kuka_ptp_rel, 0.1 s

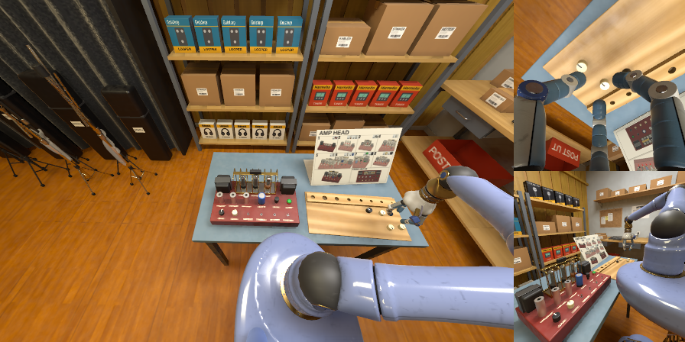R joints 104 58 68 98 -58 68 -38, 300 -417 144, 0 2 -100, 95 32 1, 36, tips 0 -26 147, 22 13 146, -22 13 147. Torso joints 597. Base. Head 0 52. Camera 15 151 794, 61 0 -79, 0 -100 0

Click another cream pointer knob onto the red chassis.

PTP_REL {A1 -1.64, A2 2.03, A3 -1.79, A4 -5.09, A5 -0.03, A6 0.63, A7 0.73}
